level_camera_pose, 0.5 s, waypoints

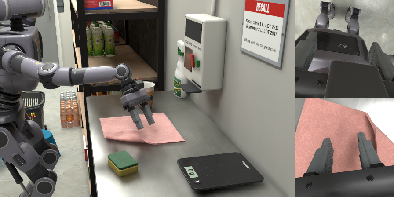R -13 509 1142, 39 83 -39, -75 5 -66, 44. L -432 147 1727, 0 100 0, 21 0 -98, 94. Camera 562, 0 34 94, 100 1 0
R497627535539583461425505434044 L392537682500600500521500402094

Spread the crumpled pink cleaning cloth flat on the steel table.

R480627537508594466401502485044
